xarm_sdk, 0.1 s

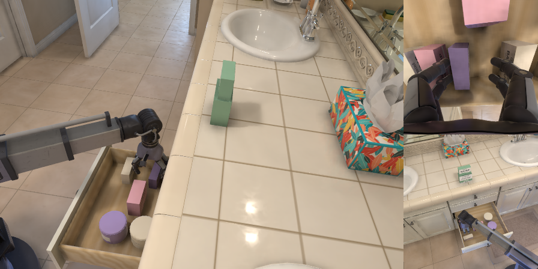R 179 727 55, 0 0 -100, -73 -68 0, 74, tips 18 -45 146, 18 45 147, -18 45 147, -18 -44 146. Camera 822 367 930, -54 51 -67, 61 78 10
arm.set_servo_cartesian([178.9, 727.4, 55.0, 180.0, 0.0, -47.2])
arm.set_gripper_position(498)
arm.move_thumb(18.4, -44.9, 146.5)
arm.move_index(18.4, 45.0, 146.8)
arm.move_middle(-18.4, 44.7, 146.5)
arm.move_ring(-18.4, -44.1, 146.5)

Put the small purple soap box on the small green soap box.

arm.set_servo_cartesian([180.0, 727.3, 27.0, 179.9, 0.0, -47.2])
arm.move_thumb(18.4, -45.4, 146.2)
arm.move_index(18.4, 45.5, 146.8)
arm.move_middle(-18.4, 45.1, 146.5)
arm.move_ring(-18.4, -45.3, 146.2)
